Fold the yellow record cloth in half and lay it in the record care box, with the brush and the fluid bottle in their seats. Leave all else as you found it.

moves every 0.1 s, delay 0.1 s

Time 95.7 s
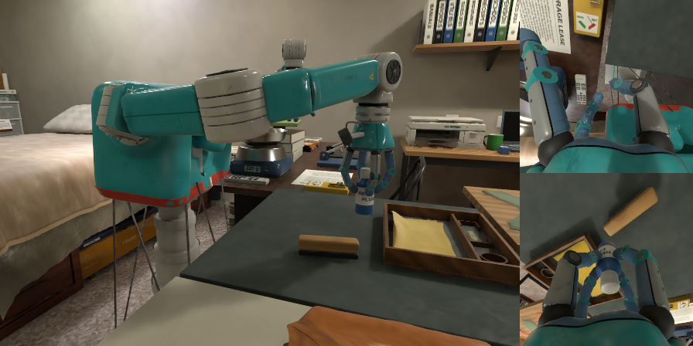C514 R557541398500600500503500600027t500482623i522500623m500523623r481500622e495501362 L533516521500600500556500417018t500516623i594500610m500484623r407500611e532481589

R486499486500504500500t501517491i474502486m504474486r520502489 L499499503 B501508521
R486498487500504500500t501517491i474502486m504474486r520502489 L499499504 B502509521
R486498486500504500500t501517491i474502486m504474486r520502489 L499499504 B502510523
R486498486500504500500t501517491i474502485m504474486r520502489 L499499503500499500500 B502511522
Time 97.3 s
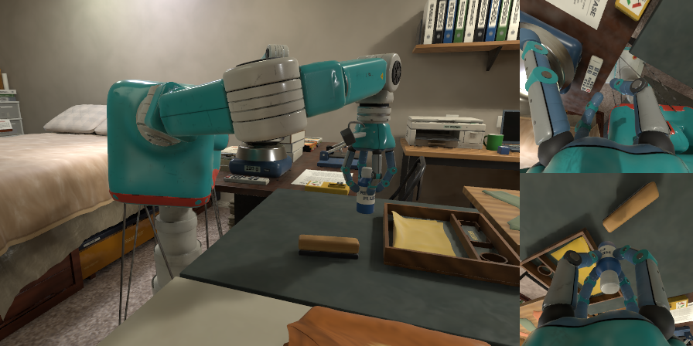C514 R558541400500600500501500600027t500482623i522500623m500523623r481500622e506499351 L520516546500600500578500438018t500516623i594500610m500484623r407500611e497482611

R483498482500505500500t501517492i474502486m505474487r519503490 B505523522
R483499483500505500500t501517491i474502485m505474486r519503489 L500499501 B505524523
R483499483500505500500t501517491i474503485m505474486r519503489 L500498502 B504525522
R483498483500504500500t501517491i474503486m505474486r519503490e477488488 B504526521
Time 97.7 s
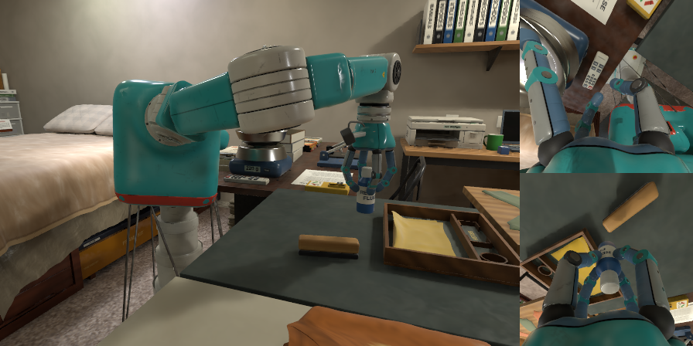C514 R558541400500600500502500600027t500482623i522500623m500523623r481500622e508497348 L516516551500600500582500443018t500516623i594500610m500484623r407500611e488482614

R483497483500504500500t501517491i474503486m505474486r519503490 L497498501 B504527525
R485498486500504500500t501517491i474503485m505474486r519503490 L498499503 B504527522
R486499485500504501500t501517491i474503485m505474486r519503490 L501500502 B504528519
R484498484500504500500t501517491i474503485m505474486r519503490 B504529520
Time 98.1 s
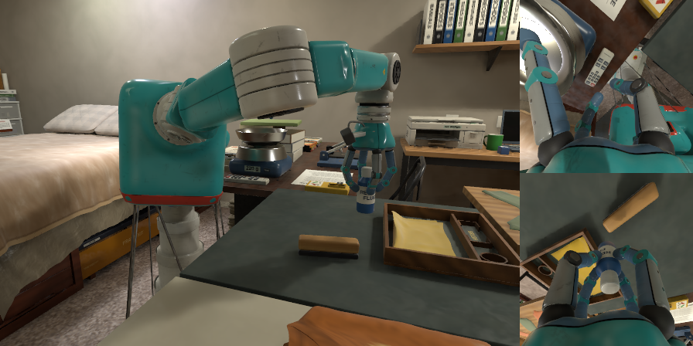C514 R558541400500600500501500600027t500482623i522500623m500523623r481500622e508492347 L512516556500600500586500449018t500516623i594500610m500484623r407500611e479482617

R484497485500504500500t501517491i474503485m505474486r519503490 L499498500500501500500 B504530518
R485498485500505500500t501517491i474503485m505474486r519503490 B504531517
R486499486500504500500t501517491i474503485m505474486r519503490 L500499501 B503531516
R486499486500504500500t501517491i474503485m505474486r519503490 L500499501 B503532515
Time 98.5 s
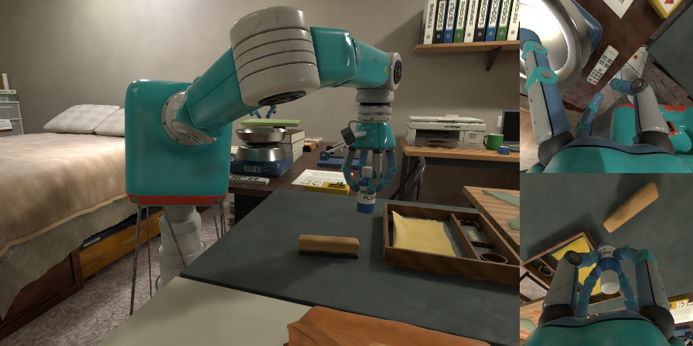C514 R558541399500600500502500600027t500482623i522500623m500523623r481500622e508488347 L509516560500600500588500453018t500516623i594500610m500484623r407500611e472482618

R487498488500503500500t501516491i474503485m505474486r519503490 B503532518
R490498491500503500500t501516491i474503485m505474486r519503490 L499498502 B503533516
R490499490500503500500t501516492i474503486m505474486r519503491 L500499501500501500500 B502534514
R488498489500503500500t501516492i474503486m505474486r518503491 L499498499 B502534513
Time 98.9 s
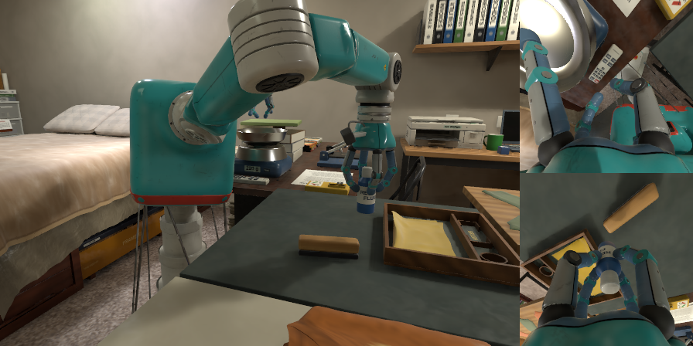C514 R558541399500600500502500600027t500482623i522500623m500523623r481500622e508484347 L507516563500600500590500457018t500516623i594500610m500484623r407500611e466482619

R488498490500503500500t501516492i474503486m505474486r519503491 L499498499 B502535514
R493499492t501516492i474503485m505474486r519503490 L500499501 B502535512
R493499492500502500500t501516492i474503485m505474486r519503490 L501499500500501500500 B502536509
R491497491500502500500t501516492i474503485m505474486r519503490 L500498498 B502536508
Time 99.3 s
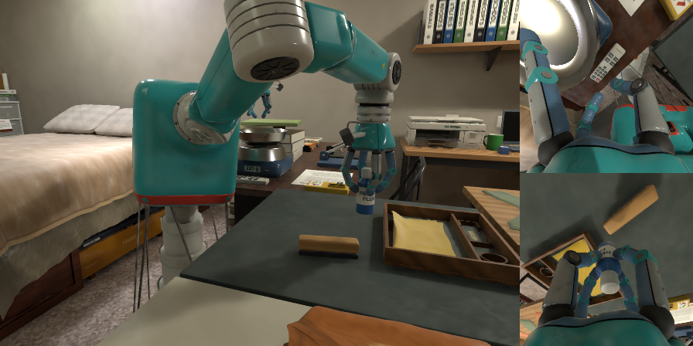C514 R558541399500600500503500600027t500482623i521500623m500523623r481500622e506480347 L505516565500600500591500459018t500516623i594500610m500484623r407500611e462482619

R491498493500502500500t501516492i474503486m505474486r519503491 B501536506
R494499494500502500500t501516492i474503486m505474486r518503491 L501499499 B501537505
R495498495t501516492i474503486m505474486r518503491 L501499500500501500500 B501537506
R497498498t501516492i474503485m506474486r518503490 L501499500
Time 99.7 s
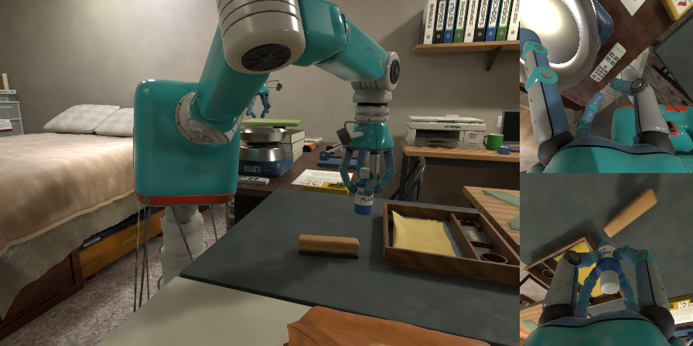C514 R557541398500600500504500600027t500482623i521500623m500523623r481500622e504477348 L504516565500600500592500460018t500516623i594500610m500484623r407500611e461482619

R496498498500501500500t501516492i474503485m506474486r518503490 L500498499
R497499497t501516492i474503485m506474486r518503490 L501498499
Rt501516492i474503486m506474486r518503491
R499498499t501516492i474503486m506474486r518503491
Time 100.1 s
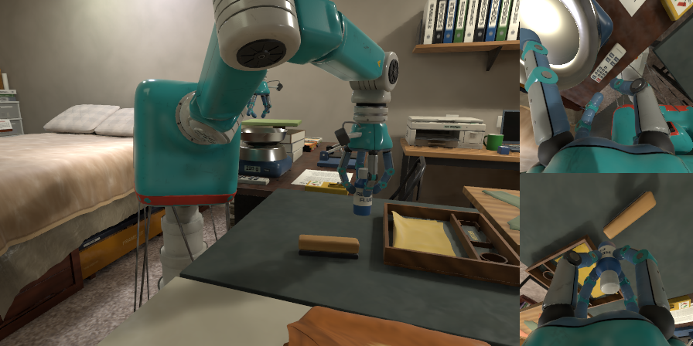C514 R556541397500600500505500600027t500482623i521500623m500523623r481500622e503476348 L505516565500600500591500459018t500516623i594500610m500484623r407500611e461482619

Rt501516492i474503485m506474486r518503491
Rt501516492i474503485m506474486r518503491 L499498499
Rt501516492i474503485m506474486r518503491
Rt501516492i474503485m506474486r518503491
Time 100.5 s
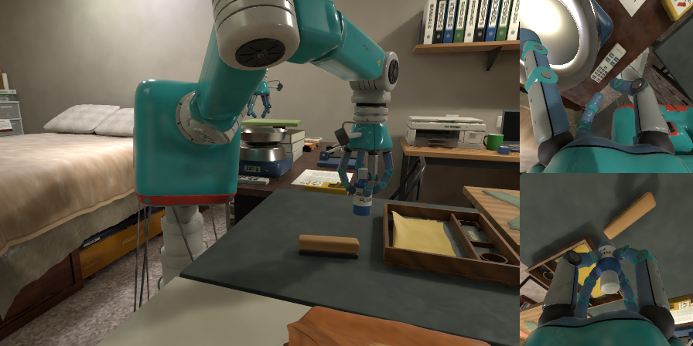C514 R555541397500600500505500600027t500482623i521500623m500523623r481500622e503476348 L505516565500600500591500459018t500516623i594500610m500484623r407500611e461482619

Rt501516492i474503485m506474486r518504491
Rt501516492i474503485m506474486r518504491
Rt501516492i474503485m506474486r518504491 B500500500
R502498500t501516492i474503485m506474486r518504491
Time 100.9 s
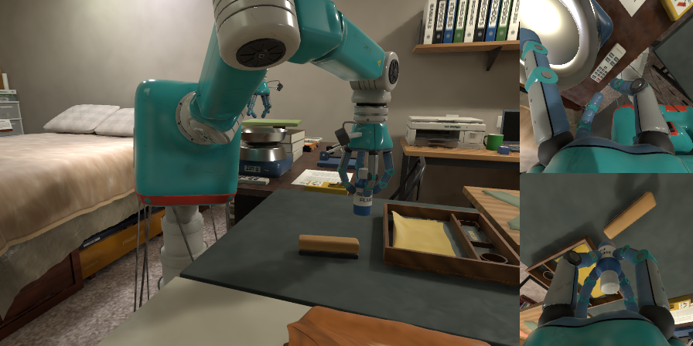C514 R556541397500600500505500600027t500482623i521500623m500523623r481500622e503476348 L505516565500600500591500459018t500516623i594500610m500484623r407500611e461482619

R505498499t501516492i474503485m506474486r518504491
R511499496t501516492i474503485m506474486r518504491
R517500495t501516492i474503485m506474486r518504491 L500499499
R524499494t501516492i474503485m506474486r518504491
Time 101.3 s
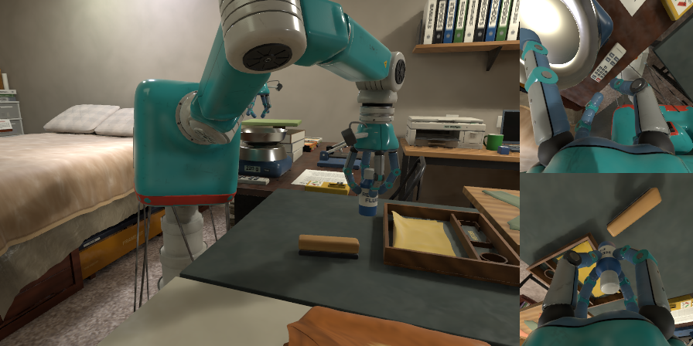C514 R559541396500600500505500600027t500482623i521500623m500523623r481500622e505477348 L505516565500600500591500460018t500516623i594500610m500484623r407500611e461482619

R529498493t501516492i474503485m506474486r517504491
R533498492500501500500t501516492i474503485m506474486r517504491
R537499491t501516493i474504486m506474486r517504492
R539499491501500500500t501516492i474504485m506474486r517504491 L500498500
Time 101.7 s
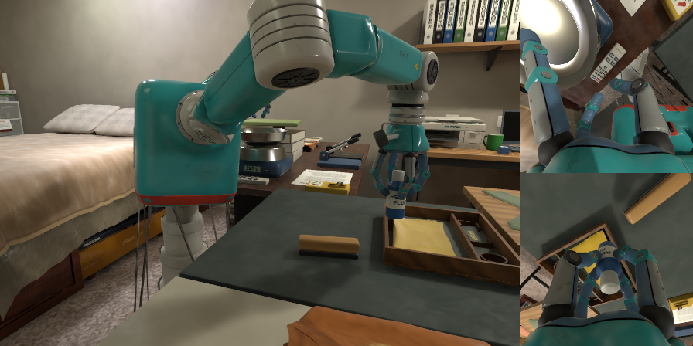C514 R573541393500600500505500600027t500482623i521500623m500523623r481500622e513482349 L505516565500600500591500460018t500516623i594500610m500484623r407500611e461482619

R541500491t501516492i474504485m506474486r517504491
R541501491500500500500t501516492i474504485m506474486r517504491
R540502491t501516492i474504485m506474486r517504491
R538502491500501500500t501516492i474504485m506474486r517504492
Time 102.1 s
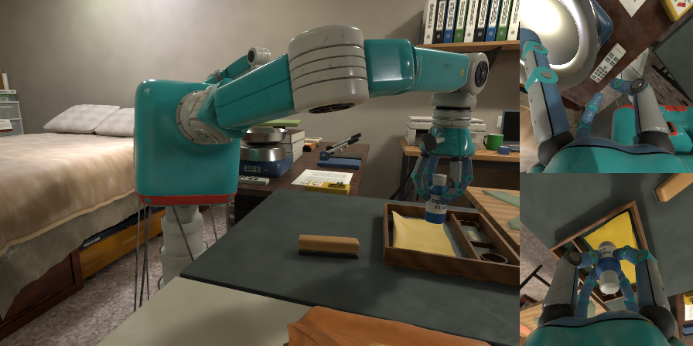C514 R590542389499600501505499600027t500482624i521500623m500523623r481500622e526491353 L505516565500600500591500460018t500516623i594500610m500484623r407500611e461482619

R535503490t501516492i474504485m506474486r517504492
R531503491t501516492i474504485m506474486r517504492
R527504493t501516492i474504485m506474486r517504491
R522505495500500500500t501516492i474504485m506474486r517504491
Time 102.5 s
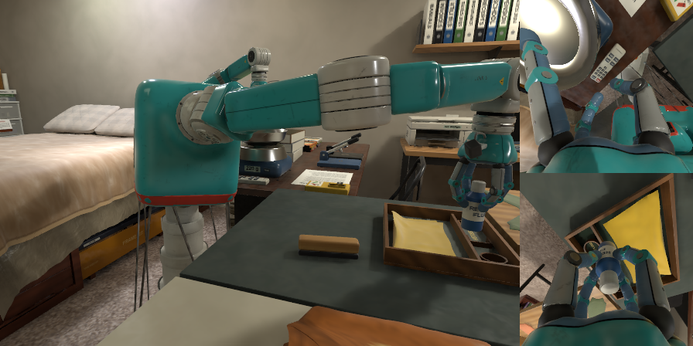C514 R605545386498600502506498600028t500482624i521500623m500523623r481500622e536497361 L505516565500600500591500460018t500516623i594500610m500484623r407500611e461482619

R518506496t501516492i474504485m506474486r517504491
R514507497t501516492i474504485m506474486r517504491
R511507498t501516492i474504485m506474486r517504492 L498499500
R507506499t501516492i474504485m506474486r517504492
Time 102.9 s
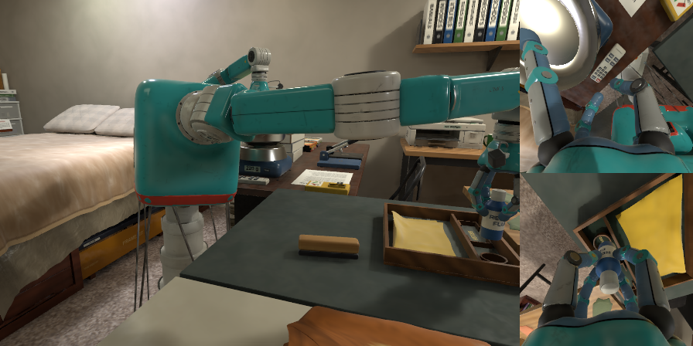C514 R613548384498600502506498600028t500482624i521500623m500523623r481500622e543501367 L505516565500600500591500459018t500516623i594500610m500484623r407500611e461482619

R505505499501500500500t501516492i474504485m506474486r517504492
R503504499t501516492i474504485m506474486r517504491 L499498500
R501503499t501516492i474504485m506474486r517504491
R499501499t501516492i474504485m506474486r517504491
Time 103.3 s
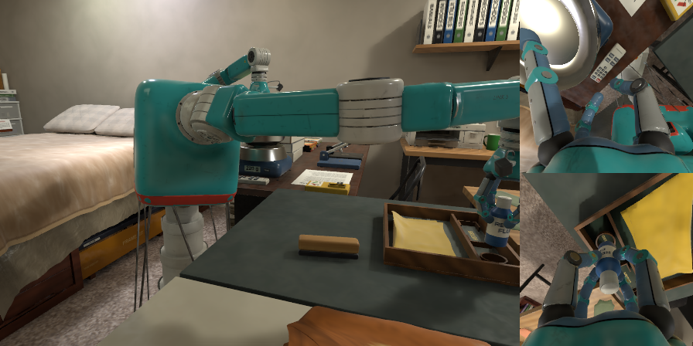C514 R615551384497600503506497600028t500482624i521500623m500523623r481500622e545503369 L505516565500600500591500459018t500516623i594500610m500484623r407500611e461482619

R499500499t501515492i474504485m506474486r517504492
Rt501515492i474504485m506474486r517504492
Rt501515492i474504485m506474486r517504492
R499498500t501515493i474504485m507474486r517504492
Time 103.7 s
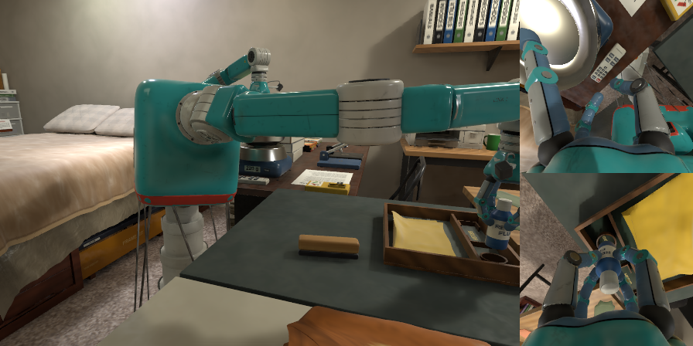C514 R615552383498600503506497600028t500482623i521500623m500523623r481500622e545503369 L505516565500600500591500459018t500516623i594500610m500484623r407500611e461482619

Rt501515493i474504485m507474486r517504492
Rt501515493i474504485m507474486r517504492
R499500500t501515493i474504485m507474486r517504492
R500502500t501515493i474504485m507474486r517504492
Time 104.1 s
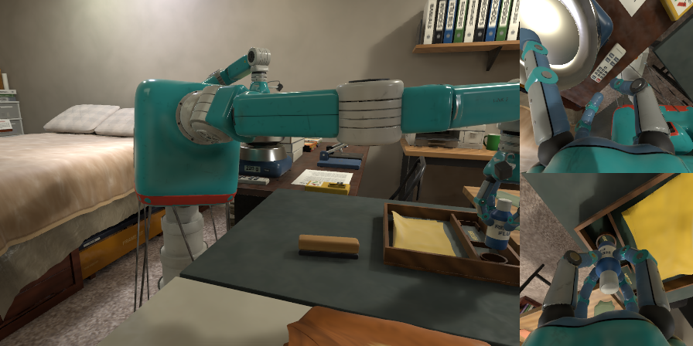C514 R615552383498600503506497600028t500482624i521500623m500523623r480500622e545503369 L505516565500600500591500459018t500516623i594500610m500484623r407500611e461482619

R500504500t501515493i474504485m507474486r517504492
R500504500t501515493i474504485m507474486r517504492
R499504500t501515493i474504485m507474486r517504492
R499503499t501515493i474504485m507474486r517504492e499498499
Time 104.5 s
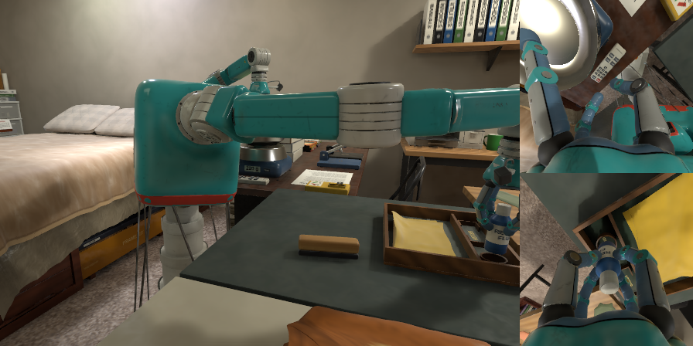C514 R615555384497600503506498600028t500482624i521500623m500523623r480500622e545504369 L505516565500600500591500459018t500516623i594500610m500484623r407500611e461482619

R499503499t501515493i474504485m507474486r517504492
R499503500t501515493i474504485m507474486r517505492
R499504500t501515493i474504485m507474486r517505492
R500504499t501515493i474504485m507474486r517505492
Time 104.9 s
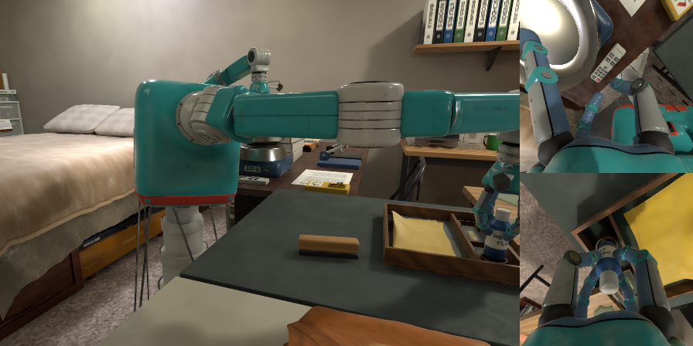C514 R615557383498600503506497600028t500482624i521500623m500523623r480500622e545504369 L505516565500600500591500459018t500516623i594500610m500484623r407500611e461482619

R500504499t501515493i474504485m507474486r517505492
R499504499t501515493i474504485m507474486r517505492
R499504500t501515493i474504485m507474486r517505492
R499504500t501515493i474504485m507474486r517505492
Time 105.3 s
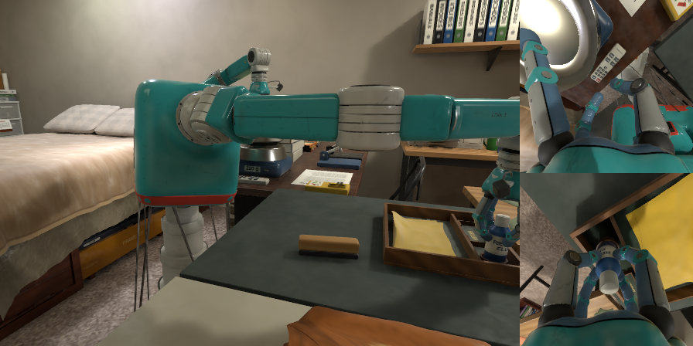C514 R615560383497600503506498600028t500482624i521500623m500523623r480500622e545506369 L505516565500600500591500459018t500516623i594500610m500484623r407500611e461482619

R499504500t501515493i474504485m507474486r517505492
R499503500t501515493i474504485m507474486r517505492
R499503500t501515493i474504485m507474486r517505492
R499504500t501515493i474504486m507474486r517505492
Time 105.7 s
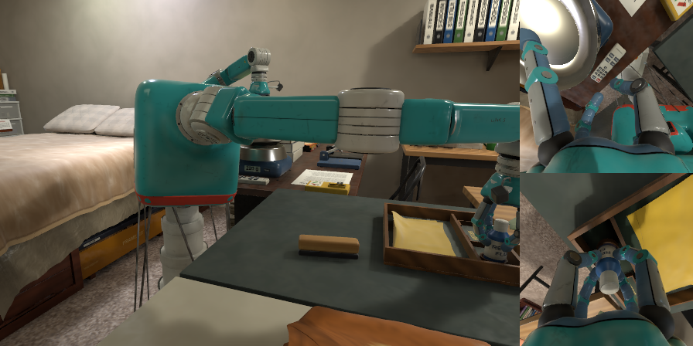C514 R615562383498600503506497600028t500482624i521500623m500523623r480500622e545507369 L505516565500600500591500459018t500516623i594500610m500484623r407500611e461482619

R500498500t501515493i475504486m507474486r517505492
Rt501515493i475504486m507474486r517505492
Rt501515493i474504486m507474486r517505492
Rt501515493i475504486m507474486r517505492
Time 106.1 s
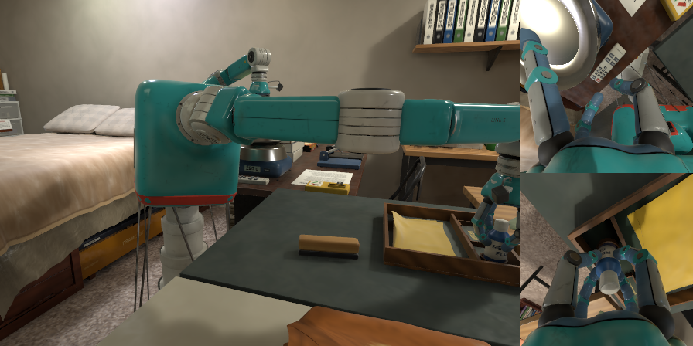C514 R615562383498600503506498600028t500482624i521500623m500523623r480500622e545507369 L505516565500600500591500459018t500516623i594500610m500484623r407500611e461482619

Rt501515493i474504486m507474486r517505492
Rt501515492i474504485m507474486r517505492
R499499499t501515492i478503490m503478489r516502492
Rt501507498i487503496m503481492r506503498
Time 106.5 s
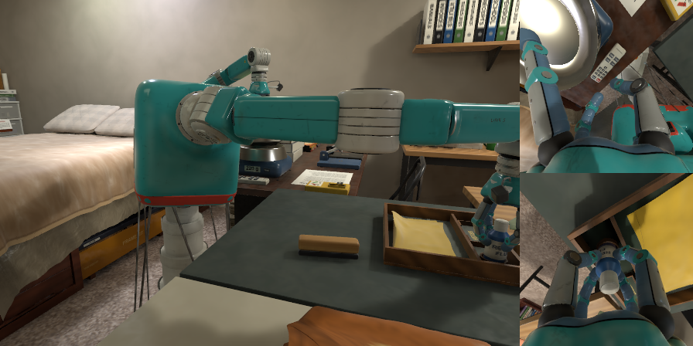C514 R615562383498600503506498600028t500482623i521500623m500523623r480500622e545507369 L505516565500600500591500459018t500516623i594500610m500484623r407500611e461482619

Rt501487504i514503505m503503503r482503506
R499499500t500462505i548501501m502532505r451501502
Rt500452500i565500490m500542502r433500491
Ri555500485m500538498r442500482
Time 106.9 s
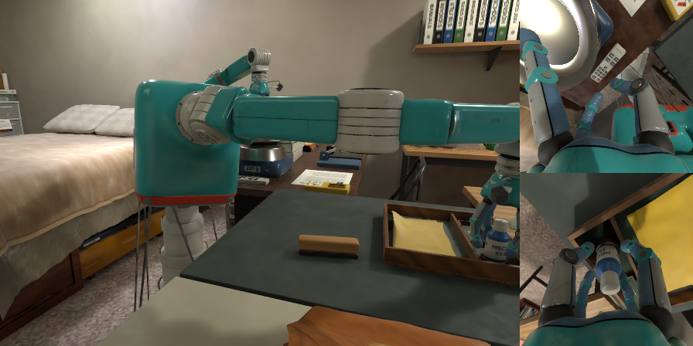C514 R615562383497600503506498600066t500458629i547500629m500538628r452500629e545507369 L505516565500600500591500459018t500516623i594500610m500484623r407500611e461482619

Rt500479495i535500483m500527495
Rt500490497i517500489m500515496r485500489
Rt500494498i509500493r492500493
Rt500502499m500499499
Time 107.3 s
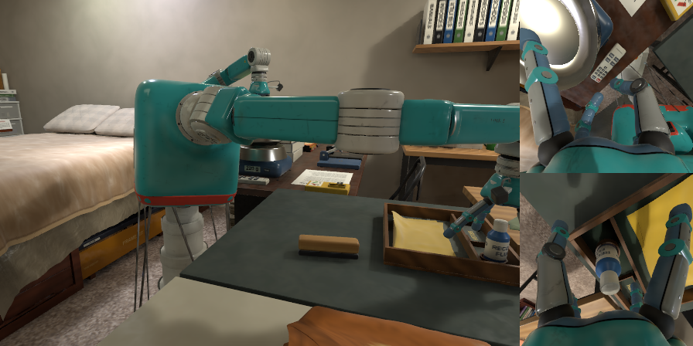C514 R615562383497600503506497600126t500428624i593500611m500571624r409500613e545507369 L505516565500600500591500459018t500516623i594500610m500484623r407500611e461482619

R499496500t500512499m500489499
R499495500
R500492500t500511499m500490499
R500488500t500507500m500490500
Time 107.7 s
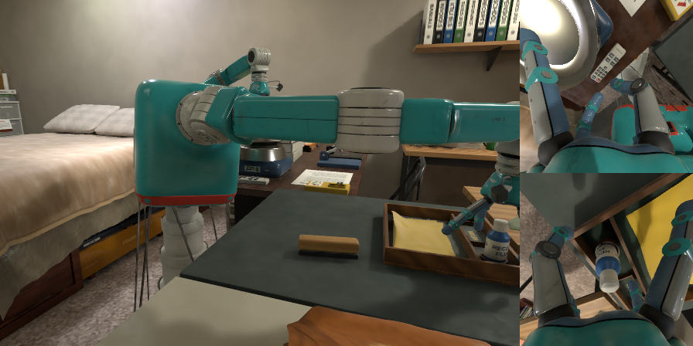C514 R615561383497600503506497600109t500439623i596500609m500561623r407500612e545507369 L505516565500600500591500459018t500516623i594500610m500484623r407500611e461482619

R499484500t500506500m500489500
R498482500t500505500m500488500
R498479500t500505500m500489500
R498476499t500506500m500489500
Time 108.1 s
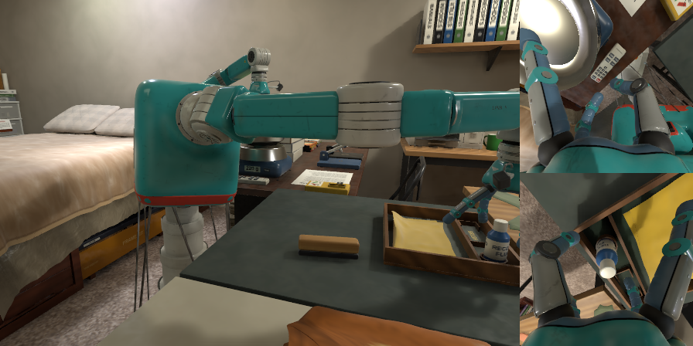C514 R615555383498600503506497600089t500447623i596500609m500549623r407500612e545504369 L505516565500600500591500459018t500516623i594500610m500484623r407500611e461482619

R495474500t500508500m500494500
R491473502t500508500m500495500
R484476504t500508500m500496500
R477480506500501500500t500504500
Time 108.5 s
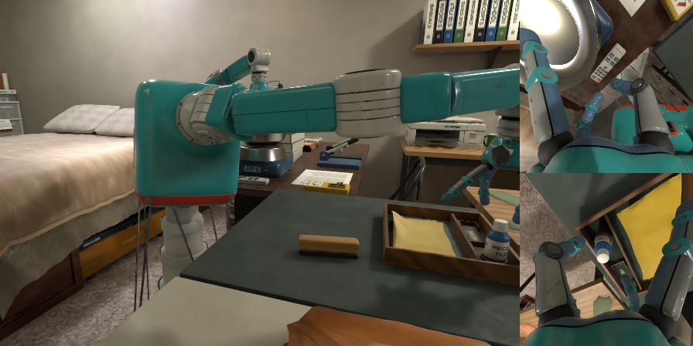C514 R612545384498600503506498600072t500456623i596500609m500541623r407500612e543500367 L505516565500600500591500459018t500516623i594500610m500484623r407500611e461482619

R470486507t500505500
R464491507500501501500t500502500m500496499
R462496507500501502500t500508499i498500502m500488498r498500498
R461500507500501502500t500502500i501500500m500496500r497500497
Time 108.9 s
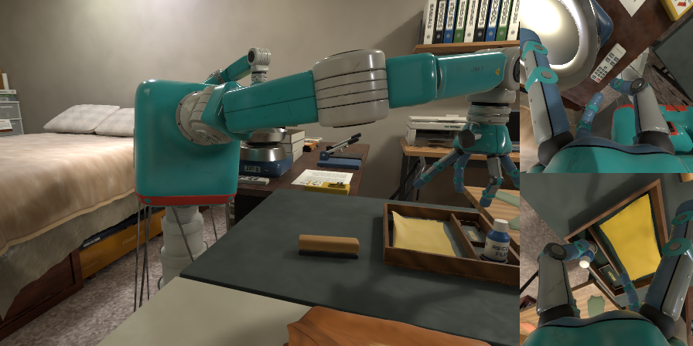C514 R599540387497600502508498600063t500461623i596500609m500537623r407500612e535496359 L505516565500600500591500459018t500516623i594500610m500484623r407500611e461482619

R461502508500502503500m500503500r498500498
R461502508501502503500m500506501r496500496
R461503508501502503500
R460504507500502503500
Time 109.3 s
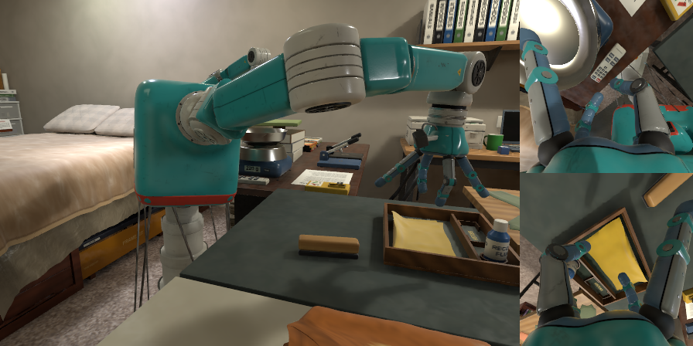C514 R582542390494600502510498599060t500463623i595500609m500536623r408500612e524490353 L505516565500600500591500459018t500516623i594500610m500484623r407500611e461482619

R460505507500502503500
R461505507500502503500
R462506506500502503500
R463507506500502503500
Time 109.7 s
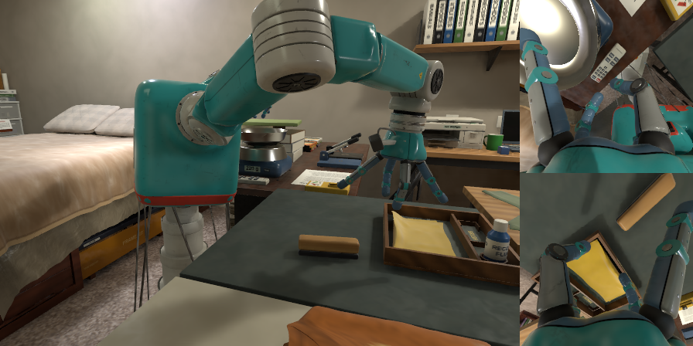C514 R565545393490600502513499599061t500463623i595500610m500537623r408500612e514484349 L505516565500600500591500459018t500516623i594500610m500484623r407500611e461482619

R465508506500502502500
R468508506500501502500
R472509505500501502500
R476510505e490496499
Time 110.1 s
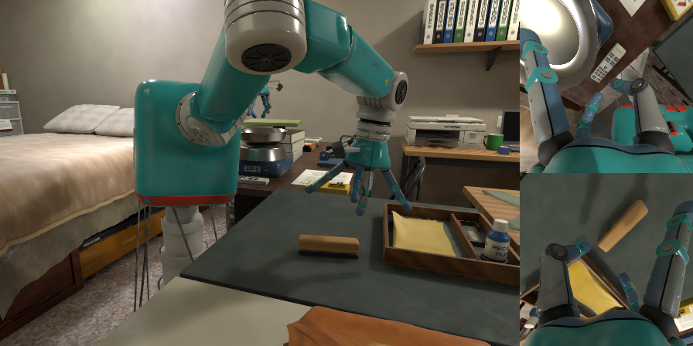C514 R551549396487599502516500599061t500463623i595500610m500537623r408500612e506477349 L505516565500600500591500459018t500516623i594500610m500484623r407500611e461482619

R481511505
R485512504
R488513502
R490512502
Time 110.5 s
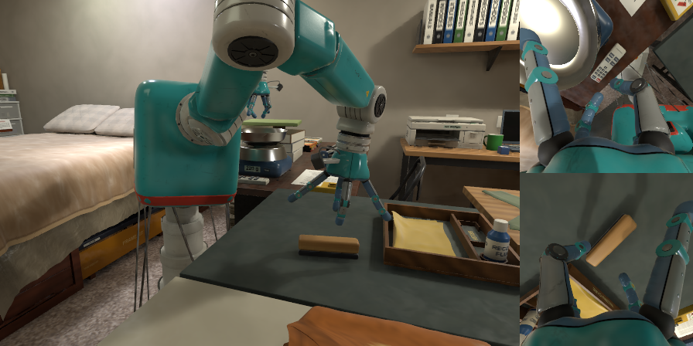C514 R543555398487599502516500599061t500463623i595500610m500537623r408500612e503476348 L505516565500600500591500459018t500516623i594500610m500484623r407500611e461482619

R492511502
R493509502
R495506501
R497503501
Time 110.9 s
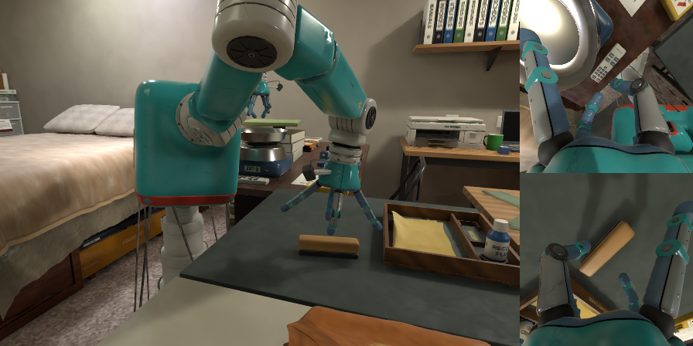C514 R540560398487599502516500599061t500463623i595500610m500537623r408500612e503476348 L505516565500600500591500459018t500516623i594500610m500484623r407500611e461482619

R499501500
hold
hold
hold
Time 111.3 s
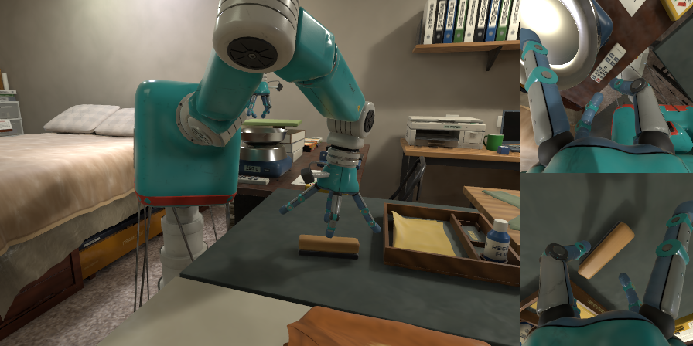C514 R540561399487599502516500599061t500463623i595500610m500537623r408500612e503477348 L505516565500600500591500459018t500516623i594500610m500484623r407500611e461482619

R499501500
R499504499
R499507499
R499510499500500501500
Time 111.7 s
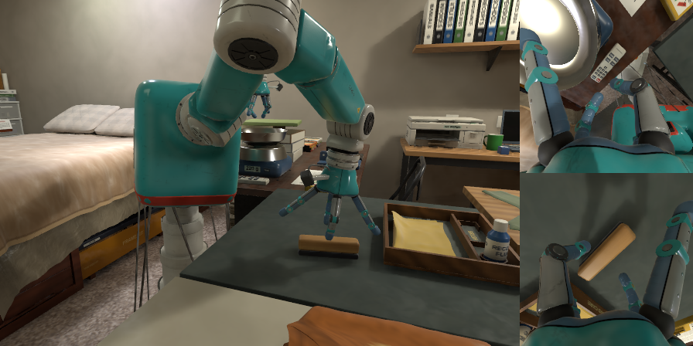C514 R540562398487599502516500599061t500463623i595500610m500537623r408500612e504477348 L505516565500600500591500459018t500516623i594500610m500484623r407500611e461482619

R500512498
R500512498
R500509499
R500505499
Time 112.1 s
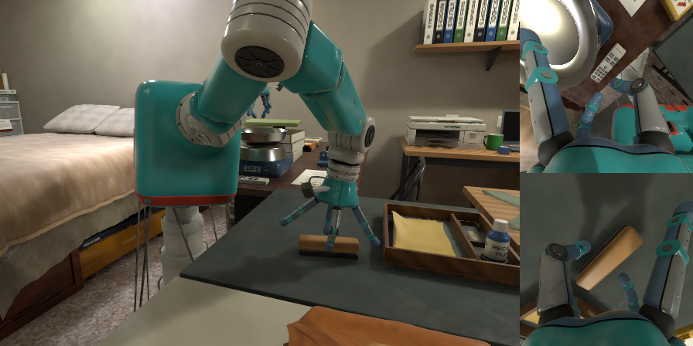C514 R540568398486599502516500599061t500463623i595500610m500537623r408500612e506479348 L505516565500600500591500459018t500516623i594500610m500484623r407500611e461482619

hold
hold
hold
Rt500505500m500495500
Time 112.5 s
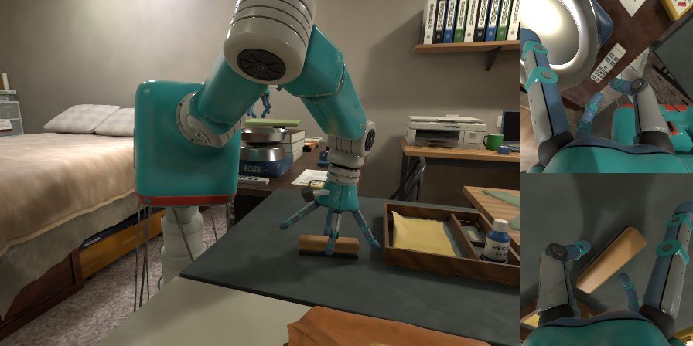C514 R540569398486599502516500599061t500463623i595500610m500537623r408500612e507480348 L505516565500600500591500459018t500516623i594500610m500484623r407500611e461482619

hold
Rt500505500m500495500
Rt500505500m500495500
Rt500505500m500495500
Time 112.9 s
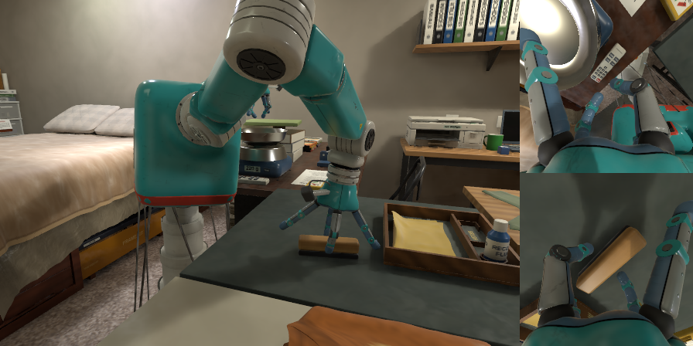C514 R540569398486599502516500599051t500468623i595500610m500533623r408500612e507480348 L505516565500600500591500459018t500516623i594500610m500484623r407500611e461482619

Rt500505500m500495500
Rt500505500m500495500
Rt500505500m500495500
Rt500505500m500495500
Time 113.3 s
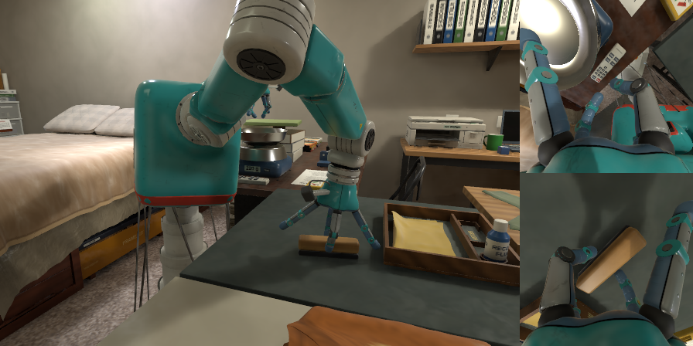C514 R540569398486599502516500599039t500474623i595500610m500527623r408500612e507480348 L505516565500600500591500459018t500516623i594500610m500484623r407500611e461482619

Rt500505500m500495500
Rt500505500m500494500
Rt500505500m500499500
Rt500505500
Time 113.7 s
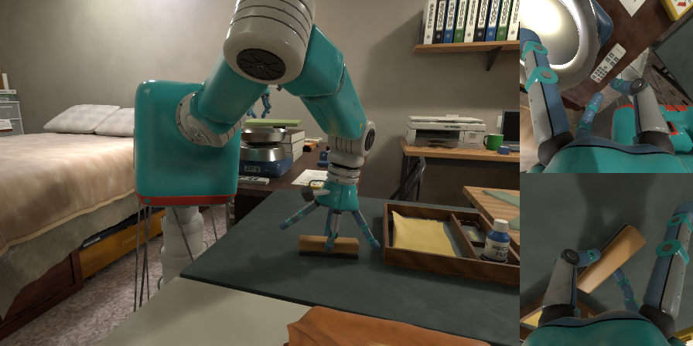C514 R540569398486599502516500599028t500480623i595500610m500522624r408500612e507480348 L505516565500600500591500459018t500516623i594500610m500484623r407500611e461482619

Rt500503499i501500499m500493498
Rt500508495i499500501m500483492r498500498
Rt500514492i496500503m500474487r501500501
Rt500516491i494500505m500475486r503500503
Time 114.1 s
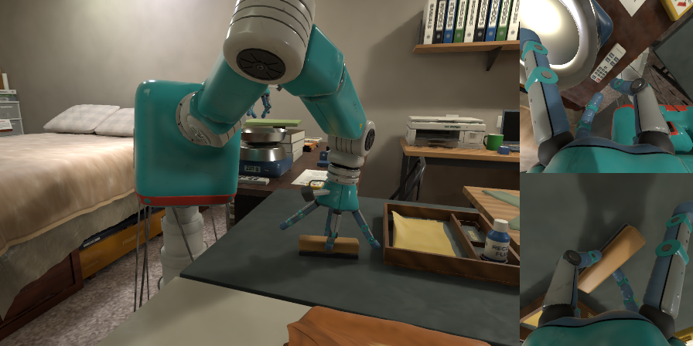C514 R540569398486599502516500599025t500482623i594500610m500520623r408500612e507480348 L505516565500600500591500459018t500516623i594500610m500484623r407500611e461482619

Ri494500504m500476487r504500503
Ri495500504r504500503
Ri494500504r504500503
Ri494500504
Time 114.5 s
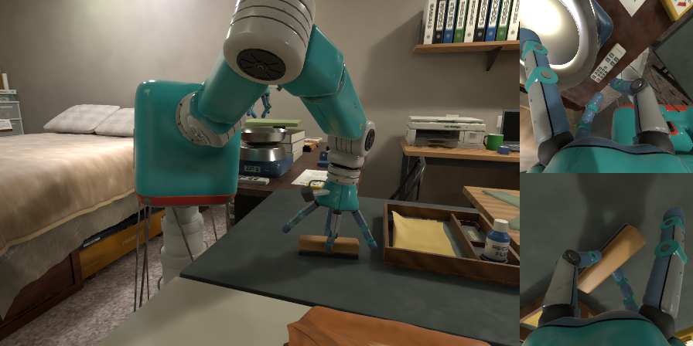C514 R540569398486599502516500599024t500482623i588500615m500520623r412500616e507480348 L505516565500600500591500459018t500516623i594500610m500484623r407500611e461482619

Ri496500502
Ri497500502
Ri497500502
hold
